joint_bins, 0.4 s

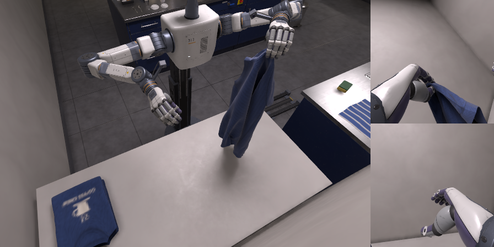R joints -39 89 52 127 37 -35 98, 559 -332 582, 67 47 -57, 74 -41 53, 78, tips 15 1 124, 21 93 125, 4 93 125, -13 93 122, -27 95 107. L joints 117 40 -84 99 72 -29 41, 599 3 762, 54 -54 -64, -45 45 -77, 0, tips 14 -49 120, 19 -58 125, 4 -59 125, -12 -52 122, -28 -55 109. Torso joints 869. Base. Camera 997 -526 1183, -52 27 -81, 46 89 0

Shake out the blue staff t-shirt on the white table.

128 128 128 128 128 128 128 207 128 128 128 128 128 128 128 128 128 128 128 128 128 128 128 128 128 128 128 128 128 128 0 128 128 128 128 128 128 128 128 128 128 128 128 128 128 128 128 128 128 128
